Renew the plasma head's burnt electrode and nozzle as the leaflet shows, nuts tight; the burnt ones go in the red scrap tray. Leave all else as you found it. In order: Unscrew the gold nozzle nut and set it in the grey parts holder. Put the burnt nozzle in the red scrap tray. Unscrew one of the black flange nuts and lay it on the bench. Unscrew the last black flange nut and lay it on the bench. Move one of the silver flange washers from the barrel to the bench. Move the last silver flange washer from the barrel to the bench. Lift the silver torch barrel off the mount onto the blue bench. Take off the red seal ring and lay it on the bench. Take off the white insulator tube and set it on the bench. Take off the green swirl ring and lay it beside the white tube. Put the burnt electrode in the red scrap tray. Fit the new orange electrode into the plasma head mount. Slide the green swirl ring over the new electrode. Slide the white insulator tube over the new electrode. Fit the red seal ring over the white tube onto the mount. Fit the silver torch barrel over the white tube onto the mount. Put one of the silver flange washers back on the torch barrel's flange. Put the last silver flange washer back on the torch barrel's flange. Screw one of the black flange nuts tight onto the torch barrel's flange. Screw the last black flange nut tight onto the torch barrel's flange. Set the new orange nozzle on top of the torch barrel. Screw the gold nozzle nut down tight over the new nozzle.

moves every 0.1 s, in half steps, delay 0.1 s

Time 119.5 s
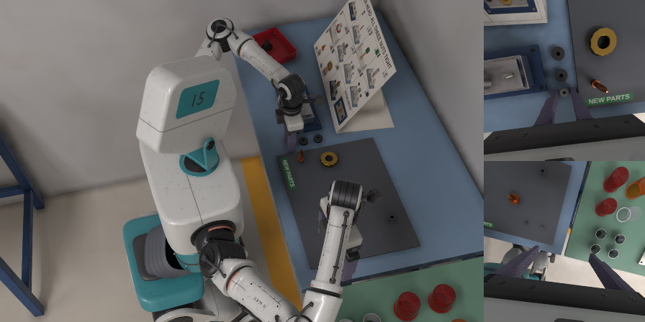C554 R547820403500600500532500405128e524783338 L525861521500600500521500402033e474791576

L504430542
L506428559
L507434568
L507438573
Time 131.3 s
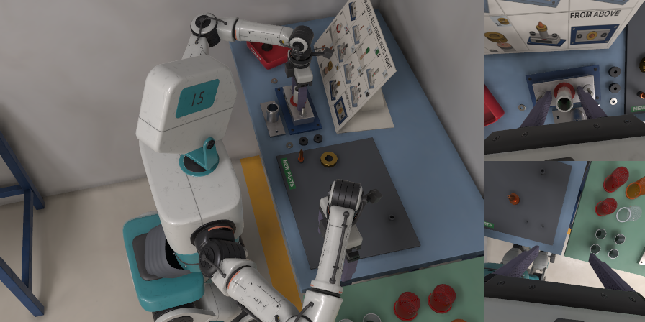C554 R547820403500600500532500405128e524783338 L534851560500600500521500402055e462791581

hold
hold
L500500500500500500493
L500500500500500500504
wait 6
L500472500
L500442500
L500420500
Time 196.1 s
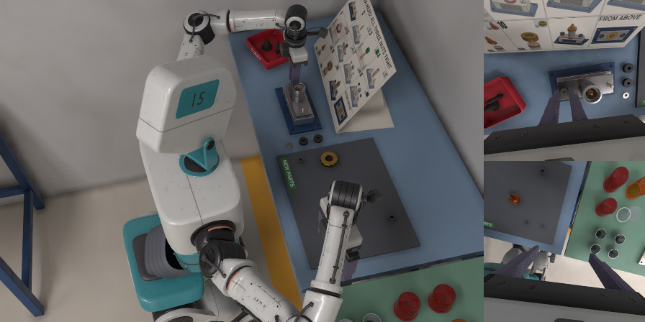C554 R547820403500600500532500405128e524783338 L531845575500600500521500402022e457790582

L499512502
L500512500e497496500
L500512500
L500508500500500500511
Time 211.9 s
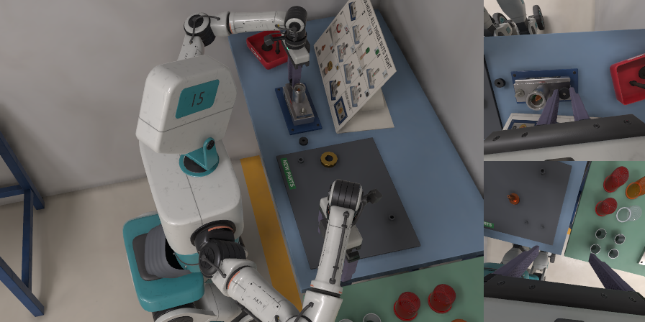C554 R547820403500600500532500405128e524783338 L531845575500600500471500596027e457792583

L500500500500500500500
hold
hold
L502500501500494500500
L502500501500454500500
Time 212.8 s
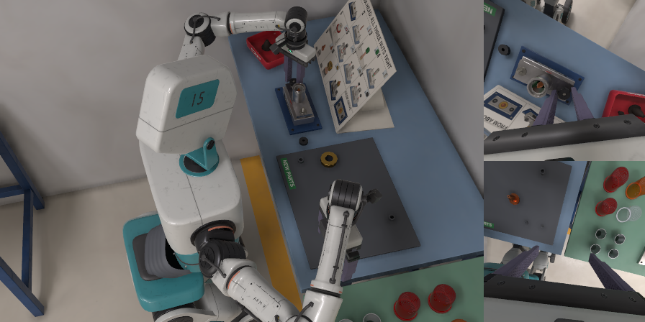C554 R547820403500600500532500405128e524783338 L531846575500600500420500560036e457792583

L500500500500390500500
L500500500500390500500
L500500500500390500500e497490497
L500500500498390499500
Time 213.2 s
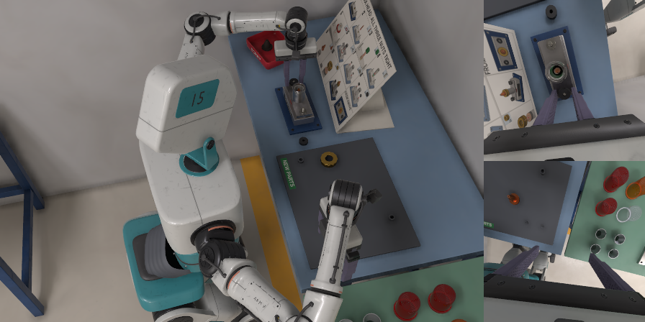C554 R547820403500600500532500405128e524783338 L531846575500600500402500480036e457791582

L500500500498390499500
L500500500500390500500
L500500500500390500500e500490497
L500500500500392500500
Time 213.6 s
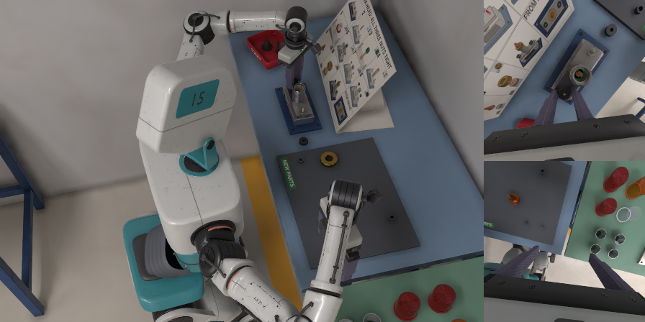C554 R547820403500600500532500405128e524783338 L531846575500600500449500414036e457790582

L500498500500392500500
L500500500500390500500
L500500500500390500500
L500500500500390500500e500488497
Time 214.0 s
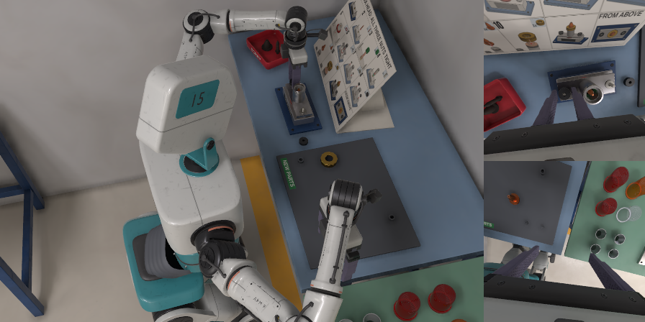C554 R547820403500600500532500405128e524783338 L531846575500600500529500404036e457788582

L500500500500390500500
L500500500500390500500
L500500500500390500500
L500500500500390500500
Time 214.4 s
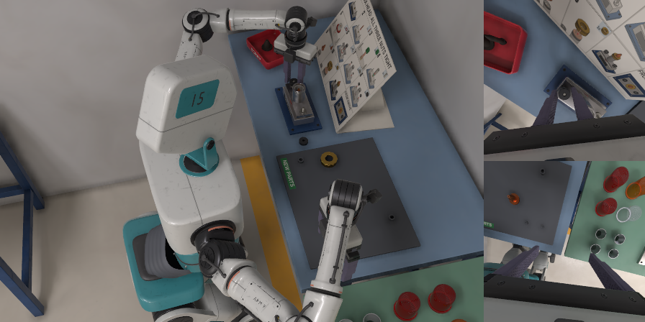C554 R547820403500600500532500405128e524783338 L531846575500600500590500457036e456787581

L500500500500392500500e501488496
L500500500500390500500
L500498500500390500500
L498500499499390502500
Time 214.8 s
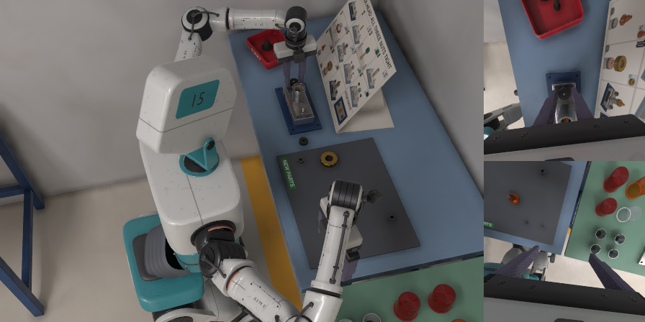C554 R547820403500600500532500405128e524783338 L531846575501600500592499538036e456785581

L500500500499396502500e501488496
L500500500500428500500
L500500500500464500464
L500500500500486500500
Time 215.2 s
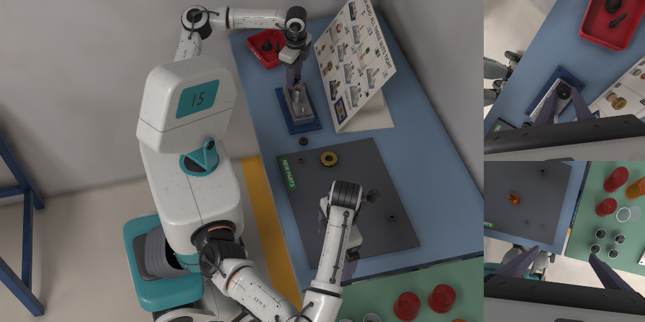C554 R547820403500600500532500405128e524783338 L531846575500600500554500584036e456783580

hold
hold
hold
hold
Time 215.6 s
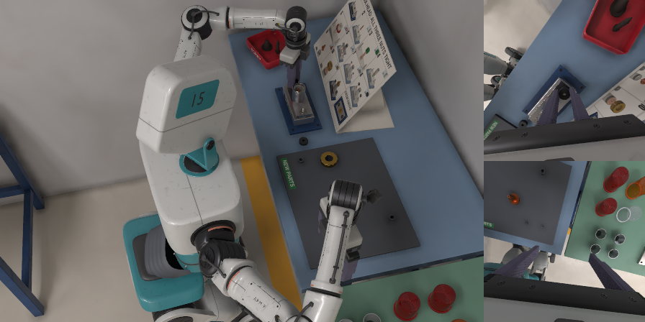C554 R547820403500600500532500405128e524783338 L531846575500600500548500588027e456783580

L500500500500508500500
L500500500500546500500
L500500500500588500500
L500500500500606500500
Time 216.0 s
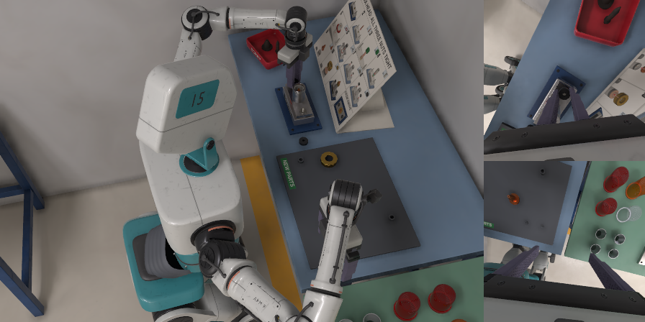C554 R547820403500600500532500405128e524783338 L531846575500600500568500573027e456784580

L500500500500610500500e502504501
L500500500500610500500
L500500500500610500500
L500500500500610500500
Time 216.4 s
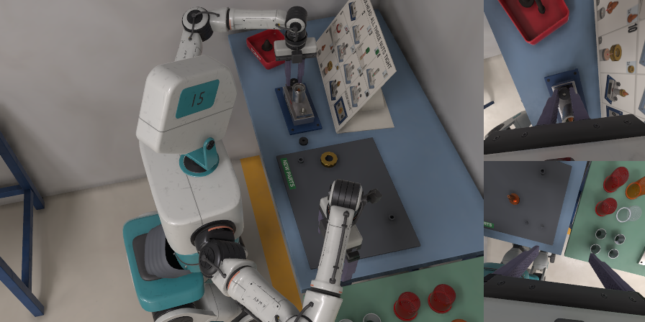C554 R547820403500600500532500405128e524783338 L531846575500600500600500510027e456785581

L500500500500610500500
L500500500500610500500e499504502
L500500500500610500500
L500500500500610500500
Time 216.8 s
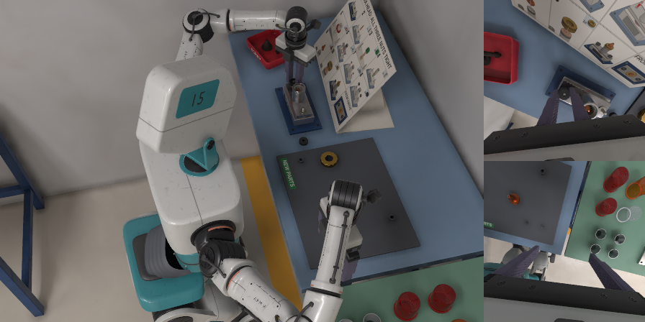C554 R547820403500600500532500405128e524783338 L531846575500600500574500433027e457787581

L500500500500610500500
L500500500500610500500e500502500
L500500500500610500500
L500500500500610500500
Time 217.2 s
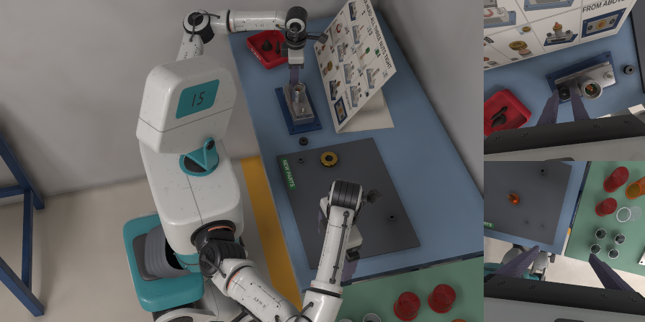C554 R547820403500600500532500405128e524783338 L531846575500600500489500401027e457788582

L500500500500610500500
L500500500500610500500e499502502
L500500500500610500500
L500500500500610500500
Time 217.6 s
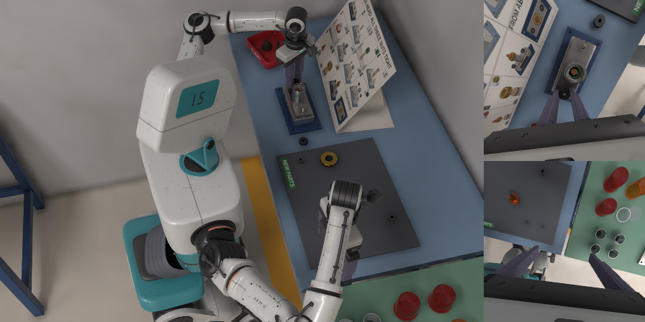C554 R547819403500600500532500405128e524783338 L531846575500600500419500441027e457790582

L500500500500610500500
L500500500500608500500e500502500
L500500500500608500500
L502500501500610500500
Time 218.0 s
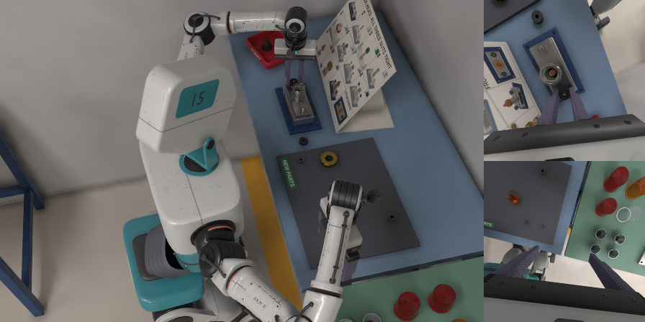C554 R547820403500600500532500405128e524783338 L531846575500600500402500520027e457791582

L502500501500610500500
L502500501500610500500e500500500
L502500501500604500500
L502500501500576500500
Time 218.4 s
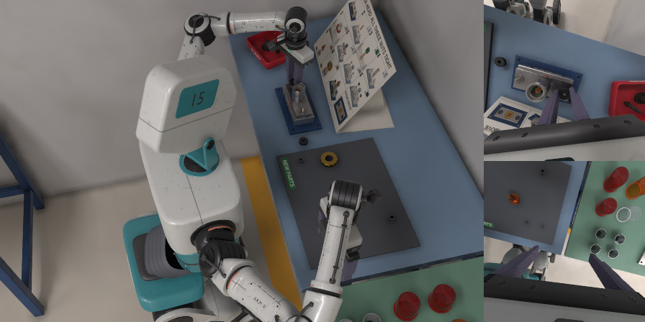C554 R547820403500600500532500405128e524783338 L531846575500600500448500586027e457792583

L502500501500544500510
L502500501500520500509
hold
hold
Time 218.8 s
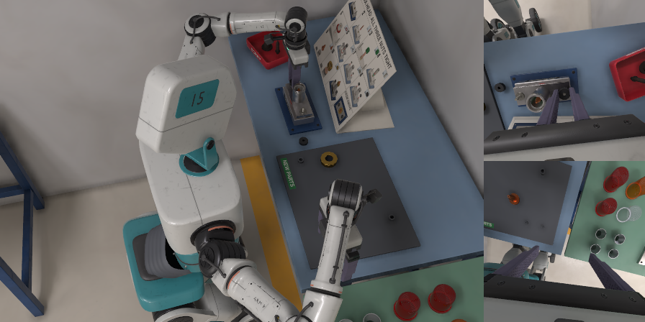C554 R547820403500600500532500405128e524783338 L531846575500600500476500597027e457792583

hold
hold
L498500499
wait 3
L500500500500454500500
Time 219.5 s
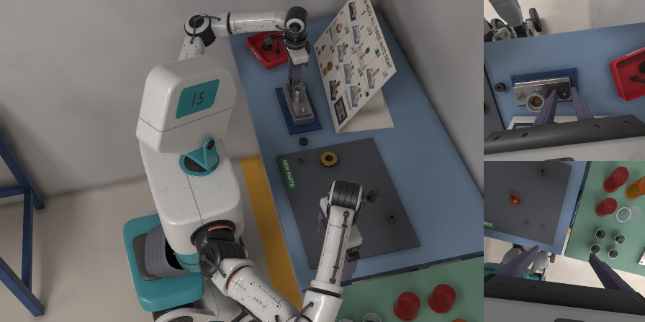C554 R547820403500600500532500405128e524783338 L531846575500600500476500597036e457792583

L500500500500408500500
L500500500500392500500e498494499
L500500500500390500500
L500500500500390500500
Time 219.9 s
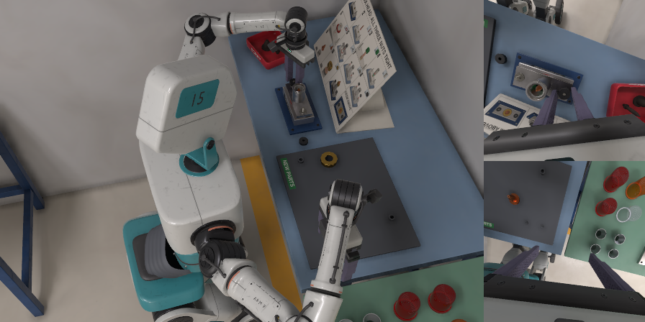C554 R547820403500600500532500405128e524783338 L531846575500600500429500570036e457792583

L500500500500390500500e498492499
L500500500500390500500
L500498500500390500500
L500500500500390500500
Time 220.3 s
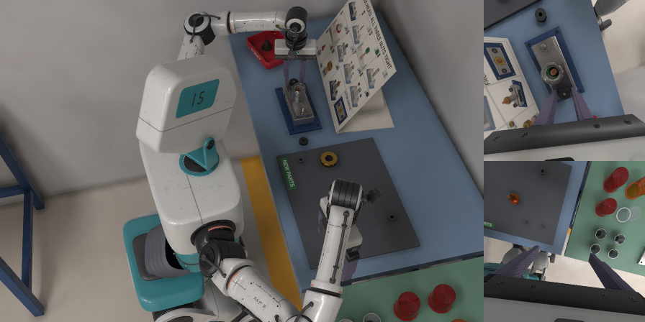C554 R547820403500600500532500405128e524783338 L531846575500600500400500505036e457790582

L500500500500390500500e497490497
L500500500500390500500
L500500500501390498500
L500500500500390500500
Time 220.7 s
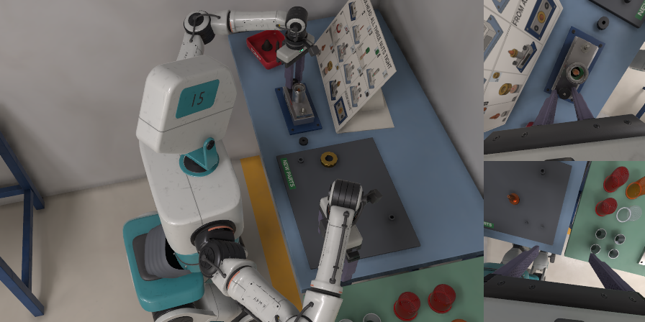C554 R547820403500600500532500405128e524783338 L531846575499600500437500422036e457789582

L500500500498390499500e498492499
L500500500500390500500
L500500500500392500500
L500500500500392500500
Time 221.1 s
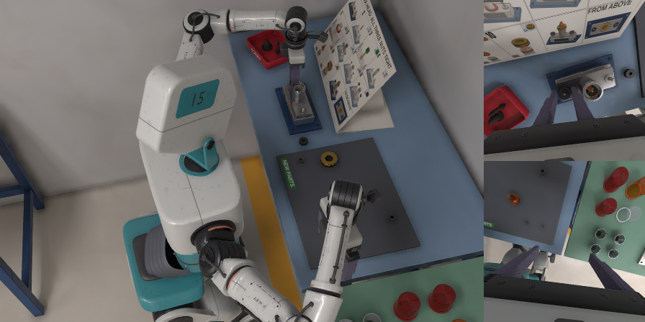C554 R547820403500600500532500405128e524783338 L531846575500600500516500401036e457788582

L500500500500390500500e497490497
L500500500500390500500
L500500500500390500500
L500500500502390501500
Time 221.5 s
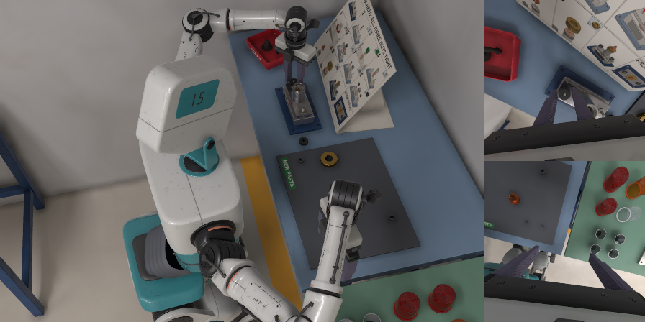C554 R547820403500600500532500405128e524783338 L531846575500600500584500445036e456787581

L500500500502390501500e501488496
L500500500500390500500
L500500500500390500500
L500500500500390500500
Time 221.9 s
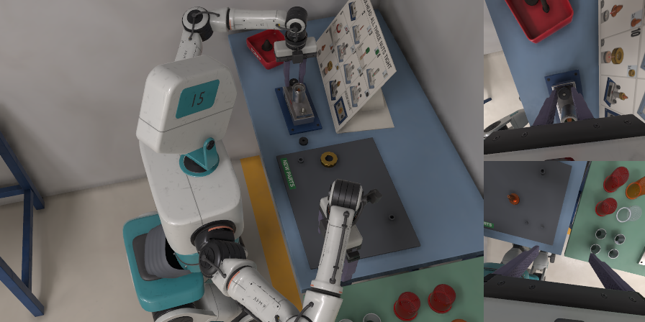C554 R547820403500600500532500405128e524783338 L531846575500600500597500525036e456785581

L500500500500396500500
L500500500500428500500e500490497
L500500500500464500464
L500500500500486500500
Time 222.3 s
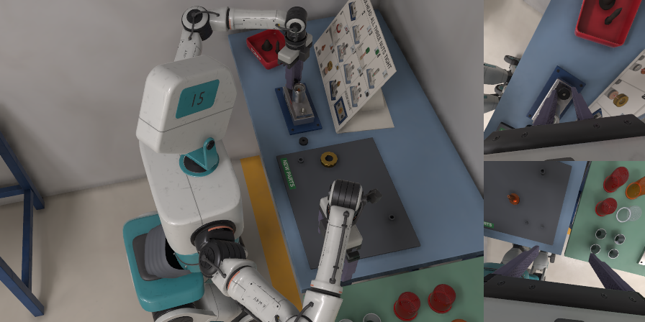C554 R547820403500600500532500405128e524783338 L531846575500600500556500583036e456784580

hold
L500500500
L500500500500508500500
L500500500500548500500
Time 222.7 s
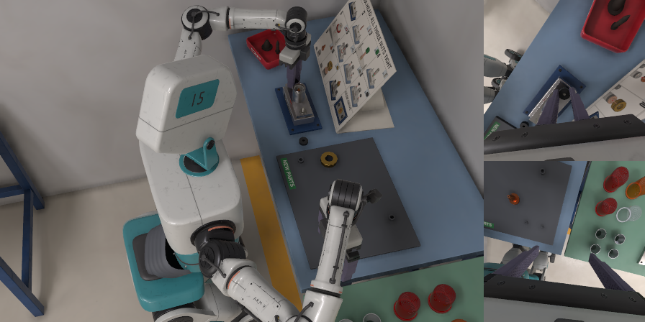C554 R547820403500600500532500405128e524783338 L531846575500600500551500586027e456783580

L500500500500588500500
L500500500500606500500
L500500500500610500500e502504501
L500500500500610500500
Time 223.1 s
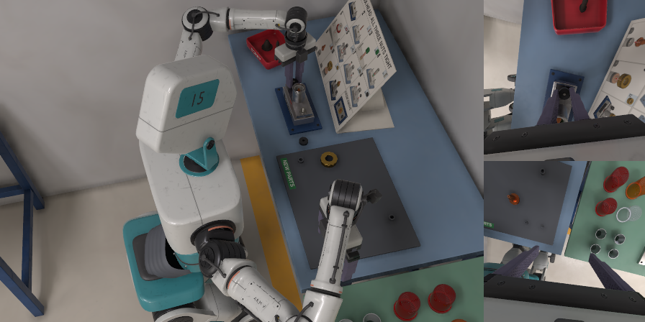C554 R547820403500600500532500405128e524783338 L531846575500600500589500546027e456785581

L500500500500610500500
L500500500500610500500
L500500500500610500500
L500500500500610500500e500502500
